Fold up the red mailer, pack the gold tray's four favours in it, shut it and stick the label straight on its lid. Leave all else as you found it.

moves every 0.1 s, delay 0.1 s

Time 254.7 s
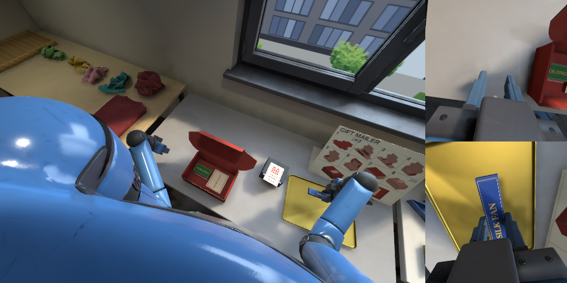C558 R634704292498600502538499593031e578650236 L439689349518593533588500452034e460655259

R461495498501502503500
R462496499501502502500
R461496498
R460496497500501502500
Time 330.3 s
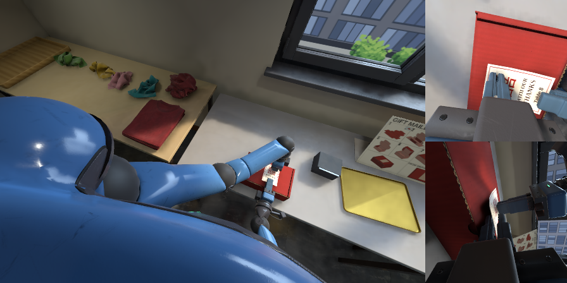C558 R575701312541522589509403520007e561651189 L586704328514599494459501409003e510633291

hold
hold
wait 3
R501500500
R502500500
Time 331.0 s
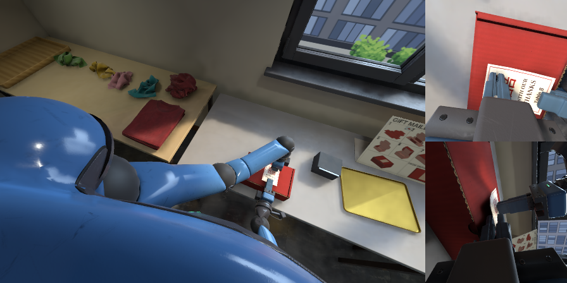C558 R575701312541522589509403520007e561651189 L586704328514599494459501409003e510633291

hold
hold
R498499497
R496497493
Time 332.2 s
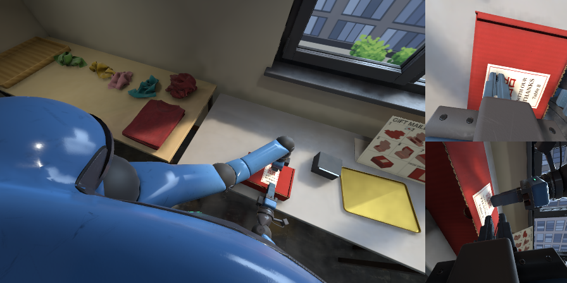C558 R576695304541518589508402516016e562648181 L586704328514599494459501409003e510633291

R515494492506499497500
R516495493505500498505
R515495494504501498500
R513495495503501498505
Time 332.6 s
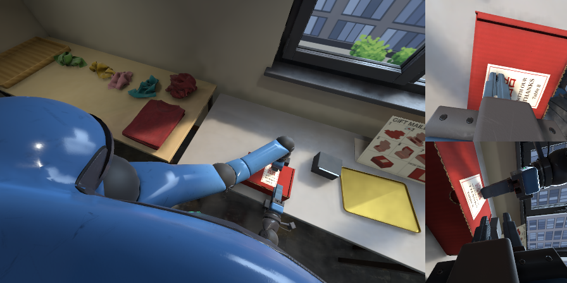C558 R582693301541510591505401509026e557647179 L586704328514599494459501409003e510633291

R513495496502500499500
R513494496502500499505
R513495497502500499500
R513496498502500499504
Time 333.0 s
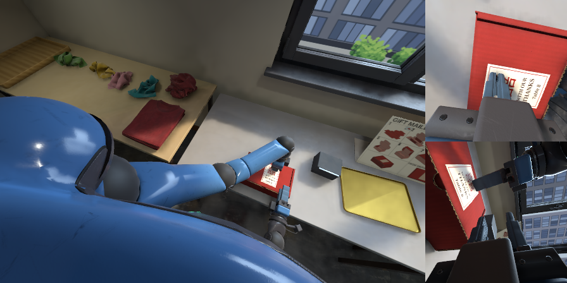C558 R587691299541506591503400506036e550647178 L586704328514599494459501409003e510633291

R513496498
R512496498501500500500
R512496499
R511496500501501500500
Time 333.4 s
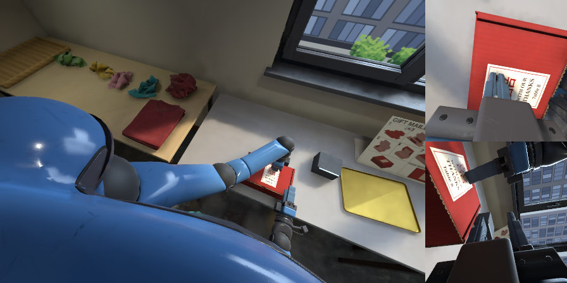C558 R593689298541504591502400504040e543647180 L586704328514599494459501409003e510633291

R507498500
R503500500500500500500
R501500500
hold
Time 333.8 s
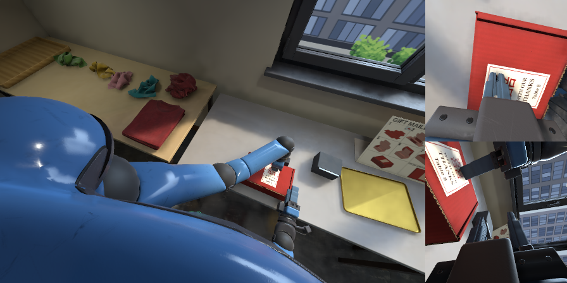C558 R595688298542504591502400503040e541647181 L586704328514599494459501409003e510633291

hold
hold
L500499499
L500496498
L499495498
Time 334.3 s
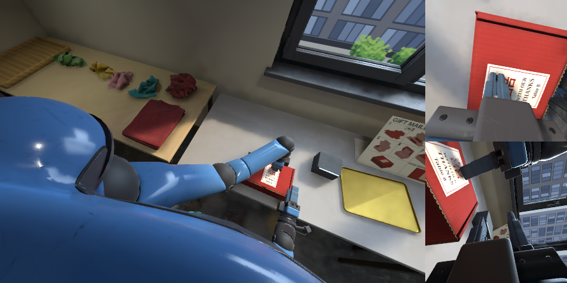C558 R595688298542504591502400503040e541647181 L586704328514599494459501409003e509634290

L499495498
L498497497
L497498495
L497499493
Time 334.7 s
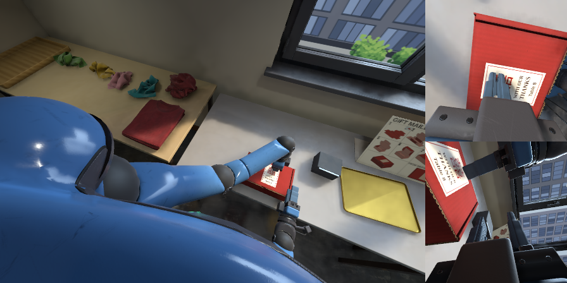C558 R595688298542504591502400503040e541647181 L585702327515599494459501409003e508635290

L497500492
L496500492
L496500492
L496500491
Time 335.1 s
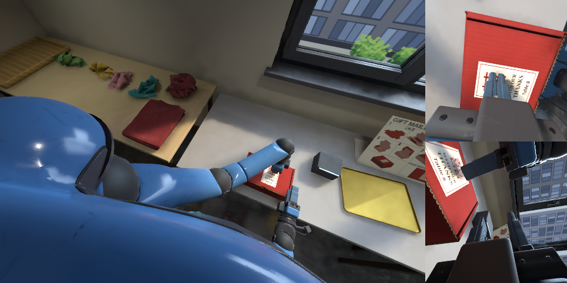C558 R595688298542504591502400503040e541647181 L583702323514599494459501409003e505638287

L497500492
L497501494
L497501495
L497503496
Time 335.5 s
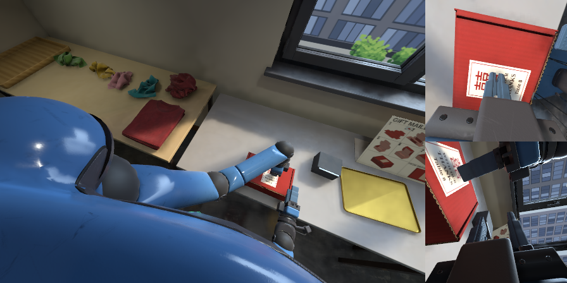C558 R595688298542504591502400503040e541647181 L582702320515599494459501409003e503640285

L498505498
L499506499
L500506499
hold
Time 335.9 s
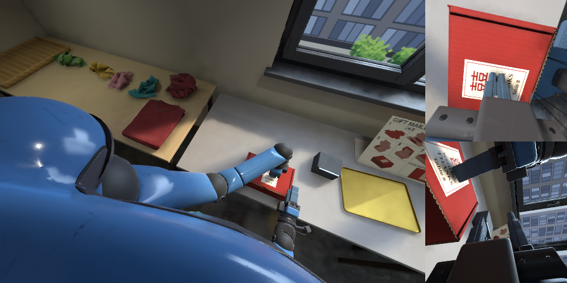C558 R595688298542504591502400503040e541647181 L581704319514599494459501409003e503640284

L500502500
hold
hold
L500499499
L500496499
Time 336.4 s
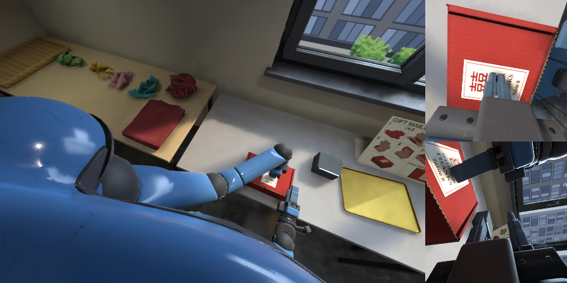C558 R595688298542504591502400503040e541647181 L581705319514599494459501409003e503640284

L499494499
L499494498
L498496496
L498497496
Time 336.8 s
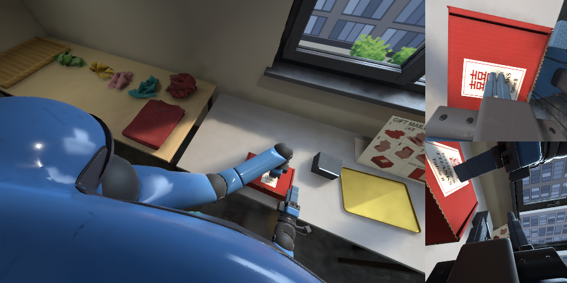C558 R595688298542504591502400503040e541647181 L581703318514599494459501409003e502641284

L497499495
L496500493
L496500491
L496499490
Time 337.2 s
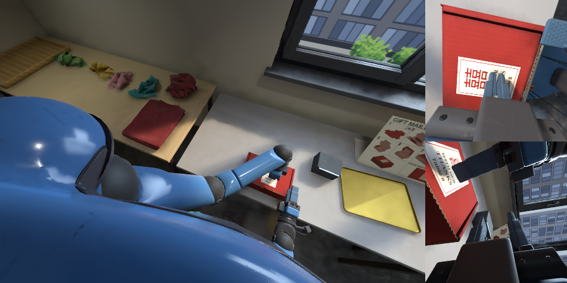C558 R595688298542504591502400503040e541647181 L579702315515599494459501409003e500642282

L497499491
L497501492
L497502494
L498502495
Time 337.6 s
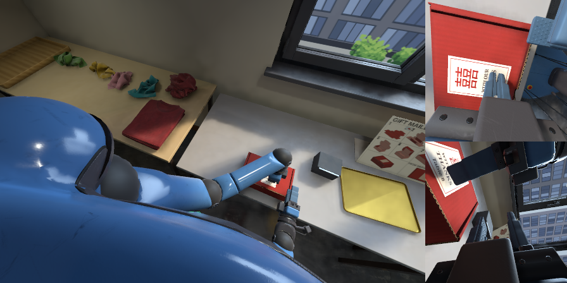C558 R595688298542504591502400503040e541647181 L578702311514599494459501409003e498644280

L499504497
L499506498
L499506499
L500505499
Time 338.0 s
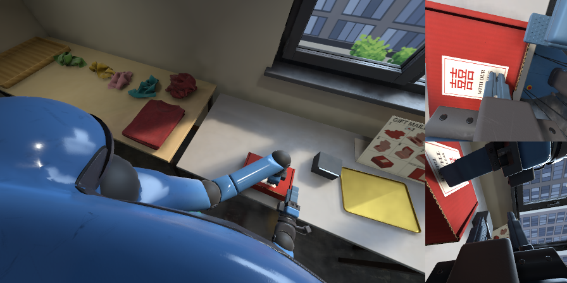C558 R595688298542504591502400503040e541647181 L578704310515599494459501409003e497644279

L500503500
L500502500
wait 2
L500503500
L500504500
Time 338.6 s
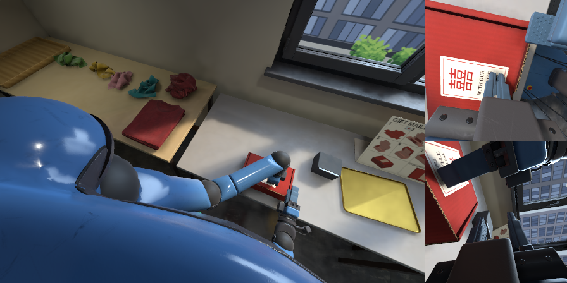C558 R595688298542504591502400503040e541647181 L578705310514599494459501409003e497644279

L500505500
hold
hold
L500501500
L500498500
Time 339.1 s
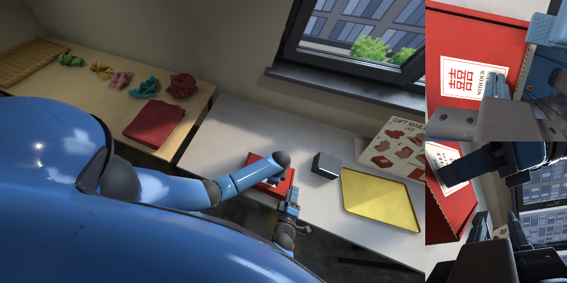C558 R595688298542504591502400503040e541647181 L578705311515599494459501409003e498644280

L500495501
L500493501500500500509
L501494501
L501496502500500500518
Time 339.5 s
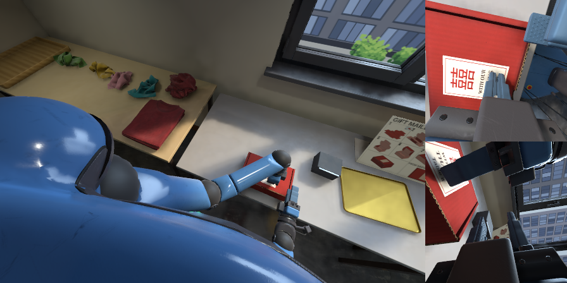C558 R595688298542504591502400503040e541647181 L578703310514599494459500409003e497644279

L501497503
L502498504500500500516
L503499506
L503499507
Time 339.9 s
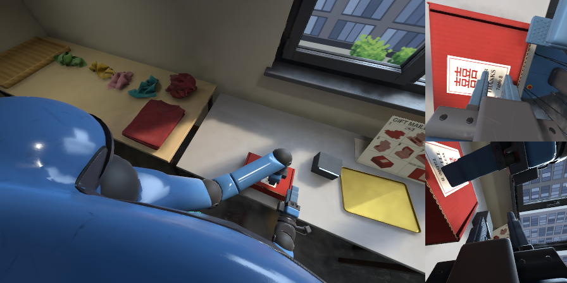C558 R595688298542504591502400503040e541647181 L578702312514599494459501409030e498644280

L503499508
L503499508501500499500
L504500509
L504500509
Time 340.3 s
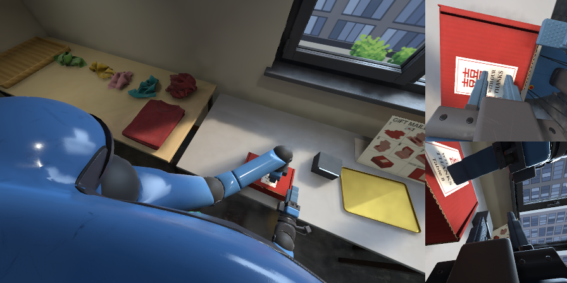C558 R595688298542504591502400503040e541647181 L580702315515599495459501409030e500642282

L505499509
L505500509501500500500
L504500509
L503500508
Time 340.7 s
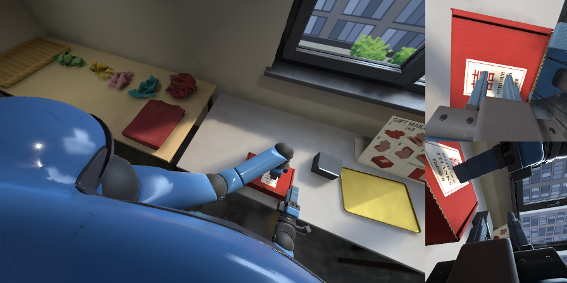C558 R595688298542504591502400503040e541647181 L582702320515599496458502409030e503640285

L502500506
L502500506
L502503505
L502505504
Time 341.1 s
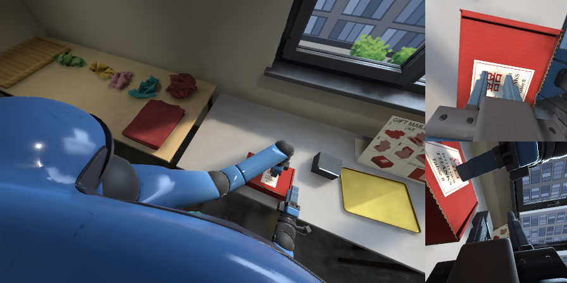C558 R595688298542504591502400503040e541647181 L583702322515599496458502409030e505639286

L501506502
L501506500
L501505499
L500505499
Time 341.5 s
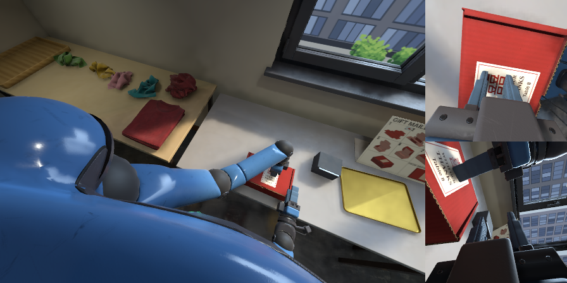C558 R595688298542504591502400503040e541647181 L584705324515599496459502409030e506637287

L500506499
hold
hold
R504497502 L500497499
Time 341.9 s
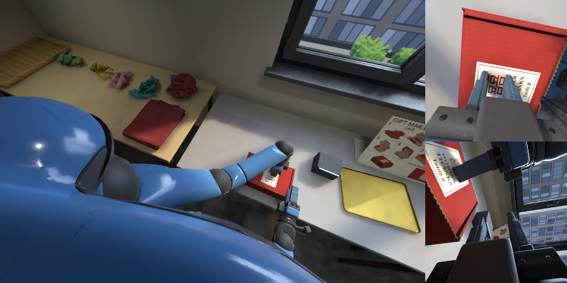C558 R595688298542504591502400503040e542647181 L584705324515599496459503409030e506637288

R508494504501500499500 L499489500
R510492504502500499500 L498483502500500499500
R510493503502500499500 L494484502500499499500
R510492503 L488485503501498498500
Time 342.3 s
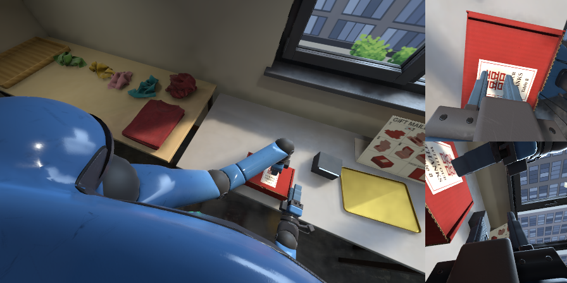C558 R599685299542501591501400501040e539648184 L582699324516599496459503409030e504639286

R511493503501500500505 L482485505501497498506
R512493503502500499500 L477485508501496498500
R512493504502500499509 L475486509502496497511
R513493504 L473489510502496497500
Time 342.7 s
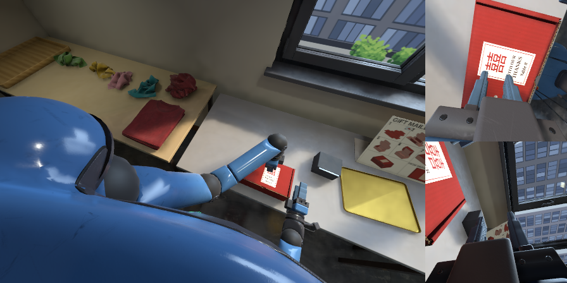C558 R603682300542499591500400499042e538648187 L574693327519598499464506407033e498643285

R514493504501500500505 L473490509501496497506
R514493503501500499500 L474491508501496497500
R514494503501500499504 L476492507502496498506
R515494503 L477493507502496498500
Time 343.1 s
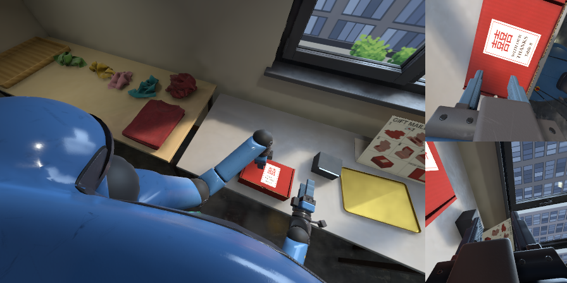C558 R609680302542497591499400497058e538650192 L563689330524597503470510405052e487648282

R516494504501501500505 L476493508501497498505
R516494503 L475493509501497498500
R515495502500500500504 L474493509501496497506
R515495503 L473494508501496497500
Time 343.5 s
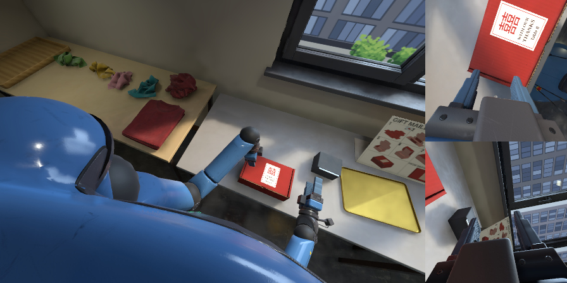C558 R617677304542496591499400496066e539651198 L550685334528596507476513404063e478651278

R515496503500500500505 L474494507502497498506
R515496502 L474494507502497498500
R515495501501500500504 L475494507501497498505
R515496501 L476494506501497498500
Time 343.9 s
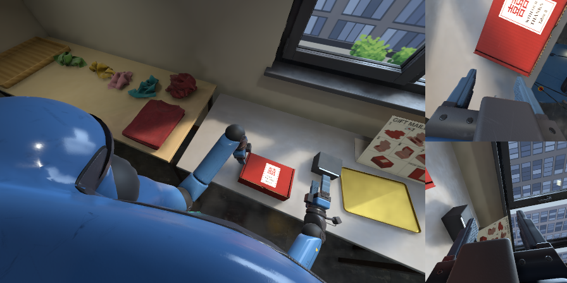C558 R624675305542495591499400496075e542653202 L539682338531594510482516403074e471653275

R515497502500500499505 L476495506501496498506
R514497502 L476497507501497498500
R514497502 L476498507501497498500
R514497501 L477498506502497498500
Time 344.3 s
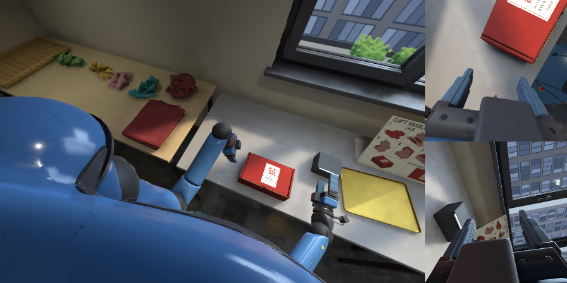C558 R630674306542495591498400496080e544653205 L529681340534593513486518403080e467654272

R513497500 L478499505502498498500
R512498500 L479500505501498499500
R510499501 L481500504501498499500
R506499501 L489500503
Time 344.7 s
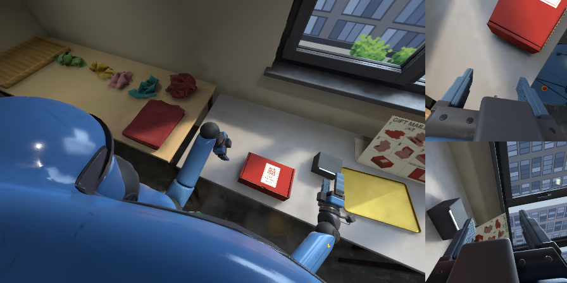C558 R635673306541495591498400496080e547654208 L519680342536592516490521403080e463655268

L497500501500499500500
hold
R500500500
hold
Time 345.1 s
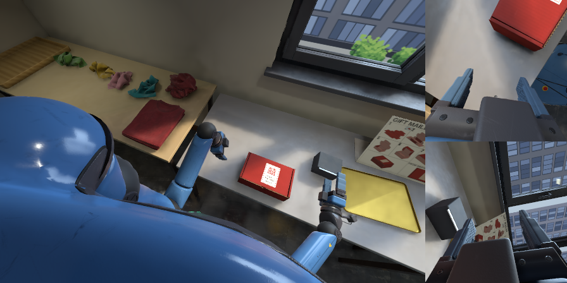C558 R636673306542495591498400496080e548654209 L518680343536592517492521403080e462655267

hold
L499500500
R499499500
hold
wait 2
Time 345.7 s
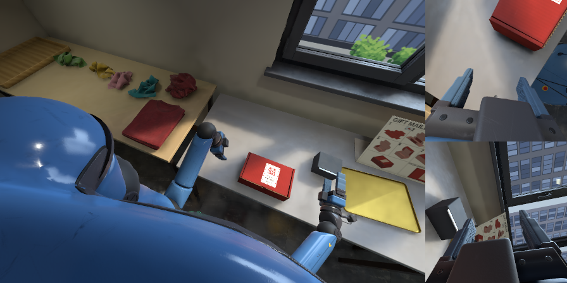C558 R636673306542495591498400496080e548654209 L518680343536592517492521403080e462655267

hold
hold
hold
hold
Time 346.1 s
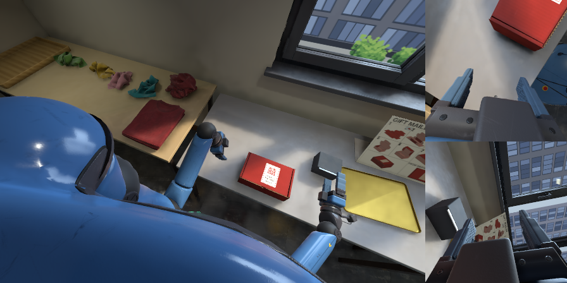C558 R636673306542495591498400496080e548654209 L518680343536592517492521403080e462655267

hold
hold
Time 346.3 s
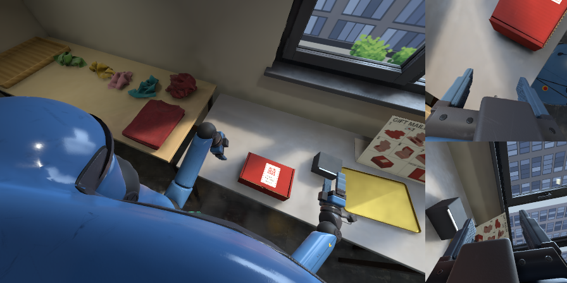C558 R636673306542495591498400496080e548654209 L518680343536592517492521403080e462655267

hold
hold
hold
hold
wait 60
done
